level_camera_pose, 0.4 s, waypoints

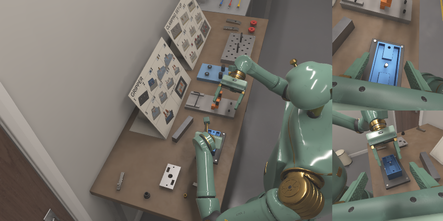R 188 1054 927, -46 38 -80, -87 -1 50, 90. L 119 1143 808, 23 72 65, 94 1 -34, 76. Base. Camera 1219, -5 76 65, 100 7 0
R547763482454538420413499550090 L530786452523572565594501466076 B500500500

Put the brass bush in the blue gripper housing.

R547764482453538420414499550090 L526770444522572565594501467080
